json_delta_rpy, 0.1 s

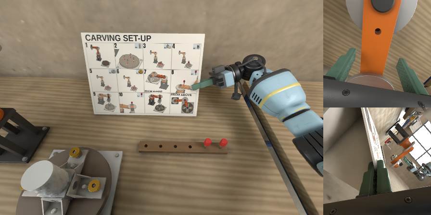R 615 -127 110, -14 95 -29, -87 2 50, 3. L 516 531 270, 0 1 -100, -25 97 1, 72. Base. Head 0 50. Camera 210 0 469, 64 0 -77, 0 -100 0

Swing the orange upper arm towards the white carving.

{"right": {"grip": 0.00}, "left": {"position": {"x": 0.9, "y": -0.5, "z": -10.0}, "rotation": {"roll": 0.0, "pitch": 0.0, "yaw": 0.6}}}
